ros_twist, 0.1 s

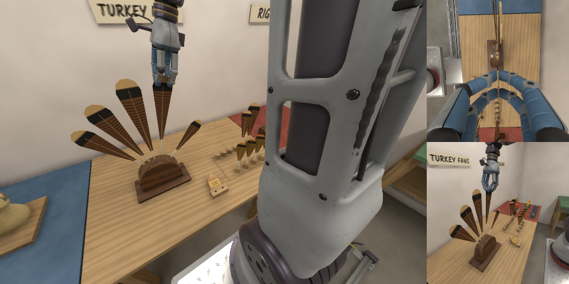R 752 48 444, 1 26 -97, 100 -1 0, 0, tips 18 -5 146, 18 6 146, -18 7 145, -18 -4 146. Base. Camera 276 147 590, 65 -38 -65, -51 -86 0

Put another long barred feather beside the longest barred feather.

twist: {linear: {x: -0.008, y: 0.010, z: -0.017}, angular: {x: 0.00, y: 0.00, z: 0.00}}
gripper: {position: 0.000}
thumb: {thumb_x: 0.000, thumb_y: 0.000, thumb_z: 0.000}
index: {index_x: 0.000, index_y: 0.000, index_z: 0.000}
middle: {middle_x: 0.000, middle_y: 0.000, middle_z: 0.000}
ring: {ring_x: 0.000, ring_y: 0.000, ring_z: 0.000}
cmd_vel: {linear: {x: 0.000, y: 0.000}, angular: {z: 0.00}}
